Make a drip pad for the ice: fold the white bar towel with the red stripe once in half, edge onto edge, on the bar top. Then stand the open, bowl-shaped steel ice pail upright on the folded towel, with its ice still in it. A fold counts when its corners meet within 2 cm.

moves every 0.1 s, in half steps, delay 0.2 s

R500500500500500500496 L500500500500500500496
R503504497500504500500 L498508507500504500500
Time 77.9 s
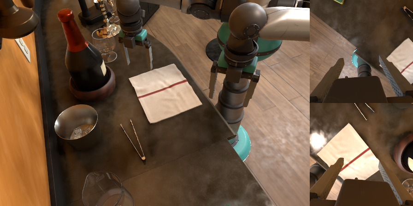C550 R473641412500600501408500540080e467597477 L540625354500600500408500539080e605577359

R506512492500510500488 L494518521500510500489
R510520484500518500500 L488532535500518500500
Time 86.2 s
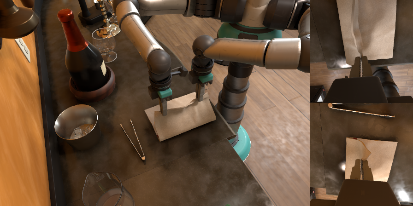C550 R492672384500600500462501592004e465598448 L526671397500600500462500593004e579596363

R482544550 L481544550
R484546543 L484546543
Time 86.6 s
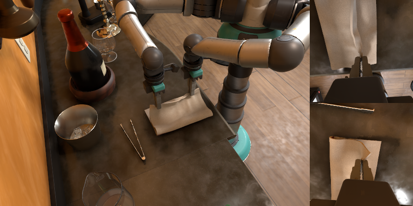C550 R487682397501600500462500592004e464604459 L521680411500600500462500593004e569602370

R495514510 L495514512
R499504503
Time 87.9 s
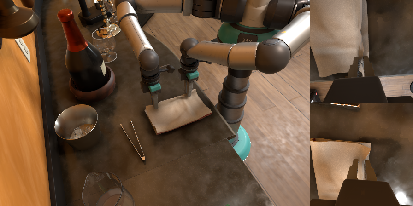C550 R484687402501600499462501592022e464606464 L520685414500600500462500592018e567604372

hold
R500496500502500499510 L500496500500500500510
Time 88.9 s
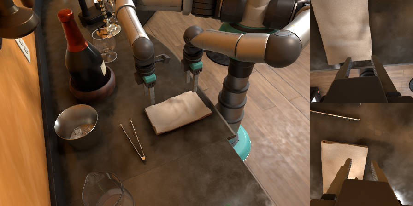C550 R477670399497600500454499589044e464601464 L526671411499600500462500593044e576594366

R430452445499474511500 L576472442
R427464444499474511500 L576472442
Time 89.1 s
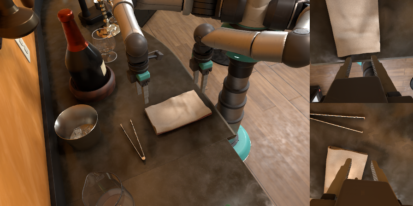C550 R470664393494600499446497584044e464597459 L533667405499600500462500593044e585591361

R422478439500476513500 L576472442
R420488435500476513500 L576472442
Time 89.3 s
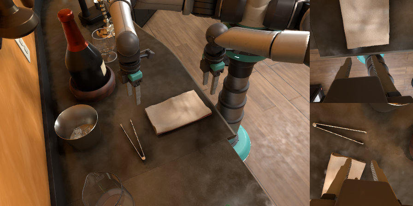C550 R462659387490600498438495579044e465595454 L542664399499600500462499593044e596589357

R420498435499474511500 L578470441
R421504437499476511500 L576470442e608488495
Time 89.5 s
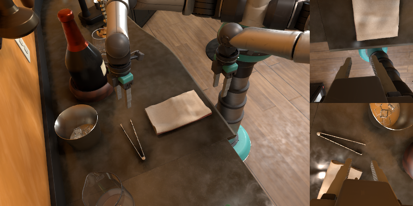C550 R454657380486599497432492573044e466594448 L550661393499600500462499593044e607588354

R427508442499478511500 L574472443
R437508449499482509500 L575474444
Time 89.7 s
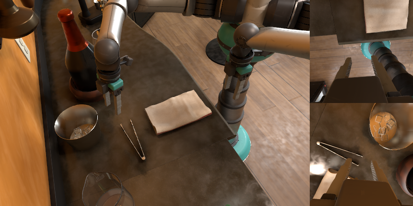C550 R445656373483599496425490566044e467594440 L559658387499600500462499593044e620587353

R454506462500486506500 L569476448
R469504476500490506500 L559478456
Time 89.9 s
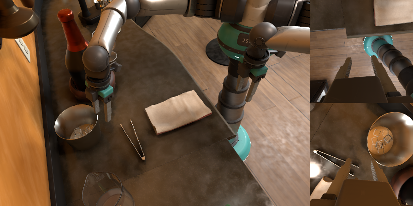C550 R438657367481598495421487560044e470596433 L568654381499600500462499593044e632588354

R484504488 L542482468
L527488479
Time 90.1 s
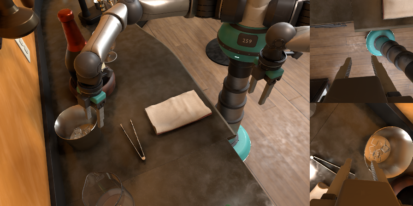C550 R434657363479598494418486556044e471597429 L575652376499600501462499593044e642589356

R498500501 L513494489
hold
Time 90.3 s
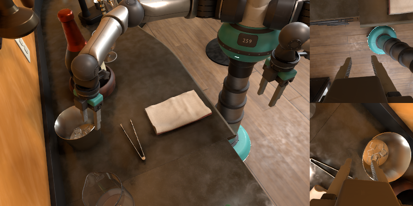C550 R432658362478597494418485555044e471597428 L579650373499600501462499593044e646590358

hold
hold
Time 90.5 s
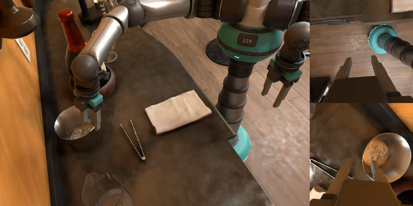C550 R432658362478597493418485555044e471597429 L581650372499600500462499593044e647590358

R494518502
R490538503e499510498
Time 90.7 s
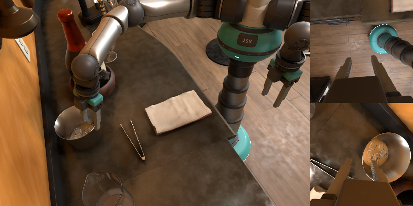C550 R432658362478597493418485555044e471597429 L581650372500600500462500593044e646590358

R487550504499500498500
R486550502
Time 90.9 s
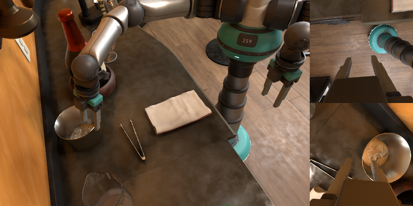C550 R431660362478597493418485555044e471598429 L581650372500600500462500593044e646590358

R488550502
R491544499500500500490
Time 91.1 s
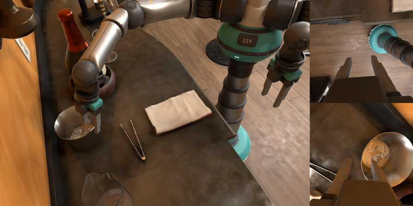C550 R430666363479597493418486555044e471601428 L580650372500600500462500593044e646590358

R493536498
R493528498
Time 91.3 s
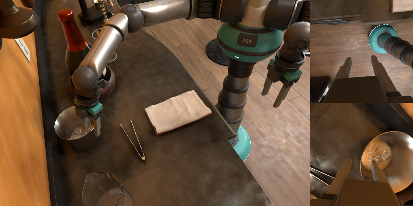C550 R429671363479597493418486555044e471603427 L580650372500600500462500593044e646590358

R496518499
R499506498
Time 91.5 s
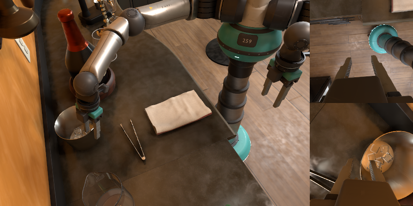C550 R428675363479597493418486555034e472605426 L580650372500600500462500593044e646590358

hold
R500498500500500500466
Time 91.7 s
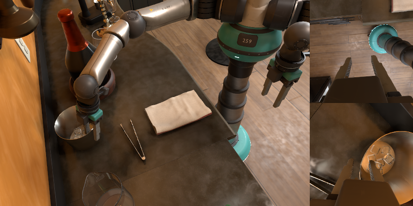C550 R428676363479598493417486555034e472606426 L580650372500600500462500593044e646590358

hold
hold
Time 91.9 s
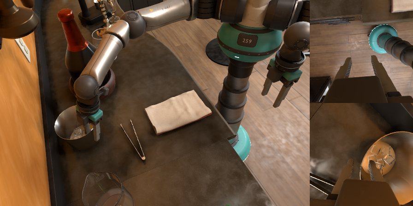C550 R428676362479597493417486555034e472606425 L580650372500600500462500593044e646590358

hold
hold
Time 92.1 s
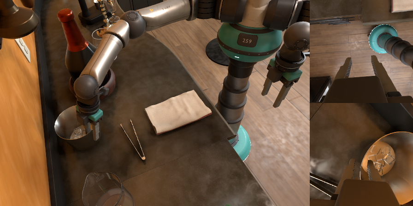C550 R428676362479597493417486555018e472606426 L580650372500600500462500593044e646590358

hold
hold
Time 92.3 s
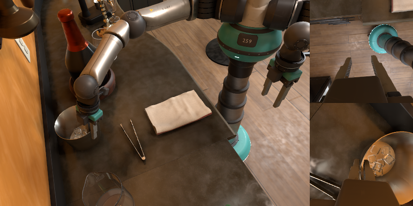C550 R428676363479597494418485555006e472606426 L580650372500600500462500593044e646590358

hold
R500498500
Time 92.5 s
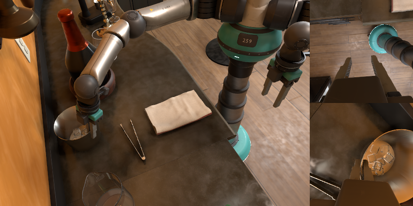C550 R428676363478597494418485555005e472606426 L581650372500600500462500593044e646590358

R500492500
R500484500
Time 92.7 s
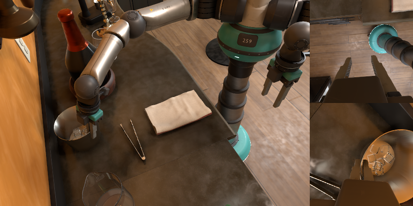C550 R428676363478597494418485555005e472606426 L581650372500600500462500593044e646590358

R500476500
R500472500
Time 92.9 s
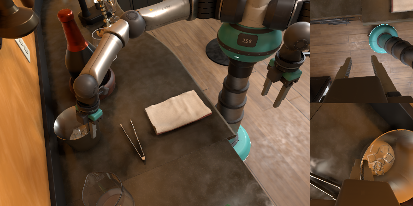C550 R428675363480598493417487555005e472605426 L580650372500600500462500593044e646590358

R499476498
R500480500501500504500
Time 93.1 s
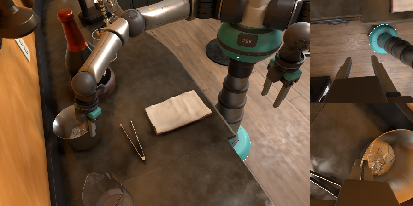C550 R428672363480598493417487555005e472604426 L580650372500600500462500593044e646590358

hold
hold
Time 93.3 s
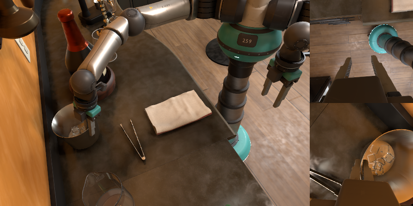C550 R428671362479598493417486555005e471603426 L580650372500600500462500593044e646590358

hold
hold
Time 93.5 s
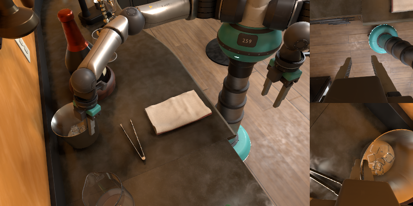C550 R428670363479598493418486555005e471603427 L580650372500600500462500593044e646590358

R500490500502500506500
R503482501502500508500
R509472503501500510500
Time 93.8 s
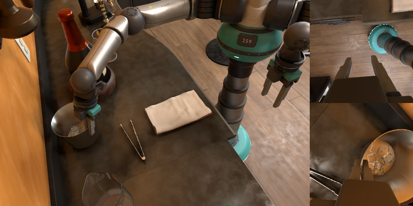C550 R428670363479597493418486555005e471603427 L580650372500600500462500593044e646590358

R516470505501500508500
R532470509e493476530 L500500500
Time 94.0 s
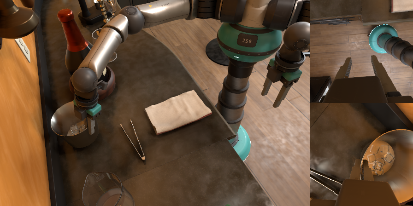C550 R428668363476597493418483555005e471601429 L580650372500600500462500593044e646590358

R548476512e493472532
R564486517
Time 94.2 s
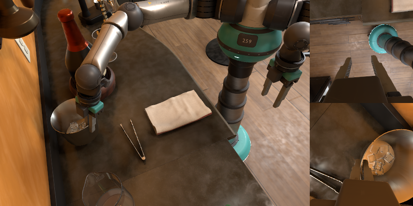C550 R430665363474596493418482555005e470599432 L580650372500600500462500593044e646590358

R578492521504500499500
R590496524503500497500
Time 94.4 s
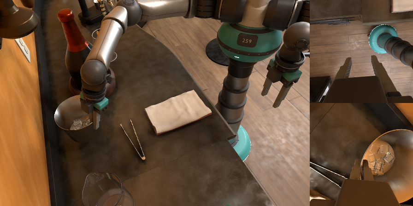C550 R436663365474596493418482555005e469596436 L580650372500600500462500593044e646590358

R594494524501500497500
R600496524
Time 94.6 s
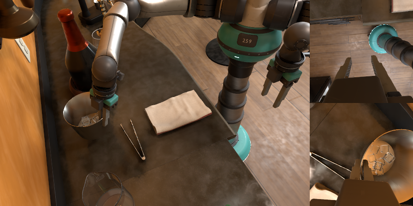C550 R446663367475597494418482555005e468595439 L580650372500600500462499593044e646590358

R600496524e500488513
R600498524e502484506
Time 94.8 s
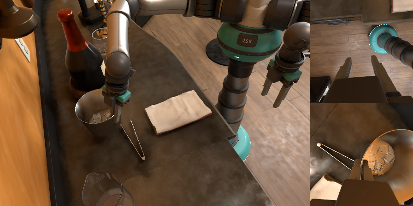C550 R456663370476597494418483555005e467595442 L580650372500600500462499593044e646590358

R600498524e503486497
R601498526e505488488
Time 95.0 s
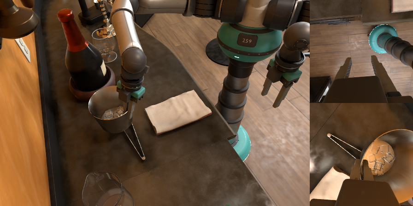C550 R467662373476597493418484555005e467593443 L580650372500600500462499593044e646590358

R601498526e508488479
R600498524e510486472
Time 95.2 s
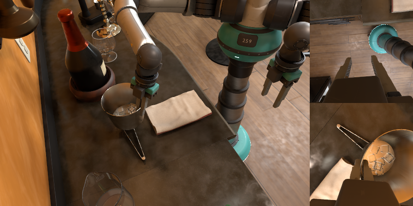C550 R478663376476597493418484555005e468592442 L580650372500600500462500593044e646590358

R600498524504498499500e515484462
R598502525e516484457
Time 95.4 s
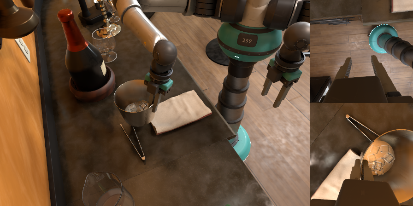C550 R489663379476597493418484555005e469591439 L580650372500600500462500593044e646590358

R591508523503500497500e519488454
R584516519e518492452
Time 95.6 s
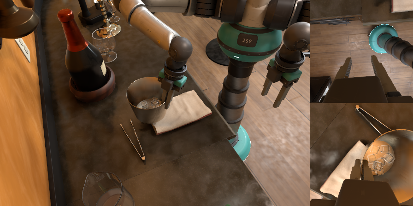C550 R500662382477597494418484555005e470589435 L580650372500600500462500593044e646590358

R568520516502500499500e520500451
R552524513e521500455
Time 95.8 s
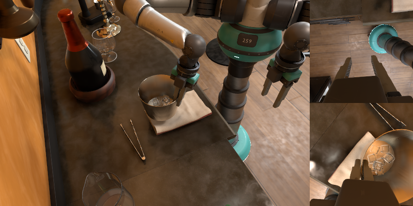C550 R510664385479598494418485555005e473589429 L580650372500600500462500593044e646590358

R537524509e518502465
R523520505502500506500e515502468
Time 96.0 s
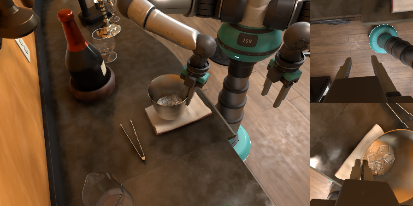C550 R517667387480598495418486555005e475589425 L580650372500600500462500593044e646590358

R511514503501500508500e511502475
Re506498487
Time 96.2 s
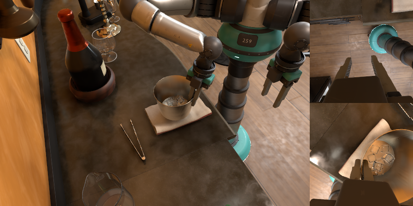C550 R520669388479598495418486555004e477590421 L580650372500600500462500593044e646590358

R501500502
hold
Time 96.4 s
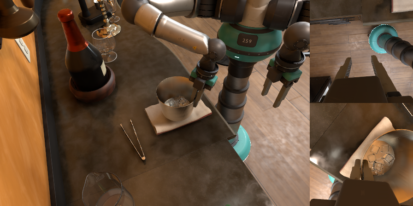C550 R521671388477597494418484555004e478590420 L580650372500600500462500593044e646590358

hold
hold
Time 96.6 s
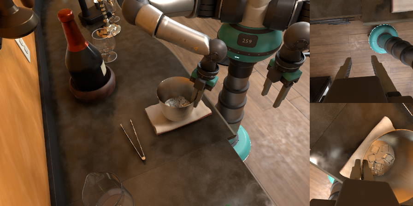C550 R521671388477597494418484555005e478590420 L580650372500600500462500593044e646590358

R499500498
R499506496
R499508496
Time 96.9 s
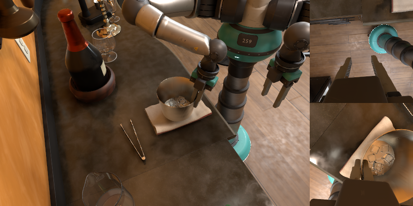C550 R521671387477597494418484555005e478590420 L580650372500600500462500593044e646590358

R499508498
R500506500
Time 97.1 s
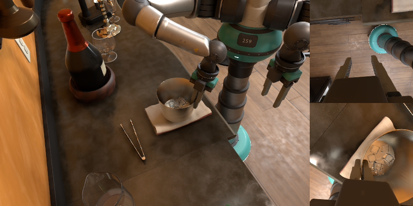C550 R521673387477597494418484555005e478591419 L580650372500600500462500593044e646590358

R500506500
R500506500
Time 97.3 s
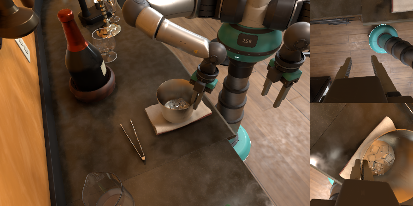C550 R521674387477597494418484555005e478592419 L580650372500600500462500593044e646590358

R500508500
R500496500
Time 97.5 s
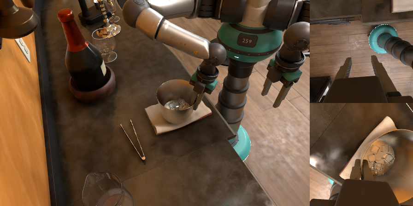C550 R521674387477597494418483555005e478592419 L580650372500600500462500593044e646590358

hold
hold
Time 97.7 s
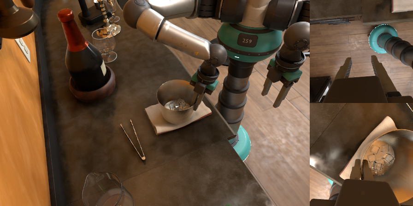C550 R521674387476597495418483555004e478592418 L580650372500600500462500593044e646590358

hold
hold
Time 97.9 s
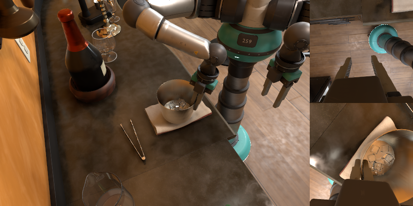C550 R521674387477597494418484555005e478592419 L580650372500600500462500593044e646590358

hold
R500500500500500500534
hold
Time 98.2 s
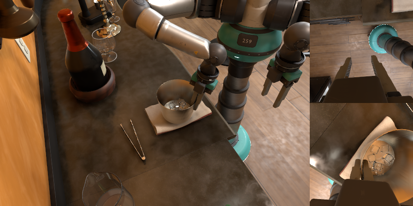C550 R521674387477597494418484555005e478592419 L580650372500600500462500593044e646590358

hold
hold
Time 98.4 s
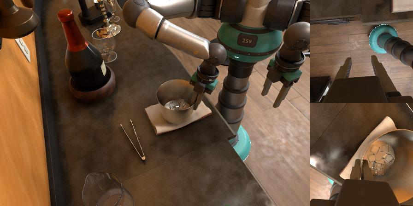C550 R521674387477597494418484555012e478592419 L580650372500600500462500593044e646590358

hold
hold
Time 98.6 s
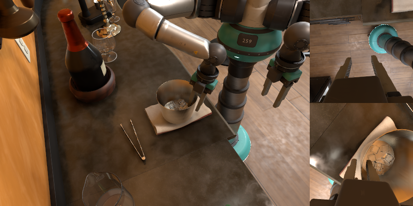C550 R521674387477597494418484555030e478592419 L580650372500600500462500593044e646590358

R503494501
R505478503
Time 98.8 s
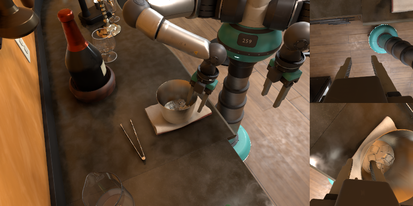C550 R521674387477597494418484555039e478592419 L580650372500600500462500593044e646590358

R509460503
R512448505
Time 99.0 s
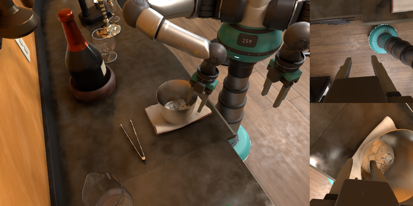C550 R521673387477597494418484555039e478591419 L580650372500600500462500593044e646590358

R510444505
R504442505
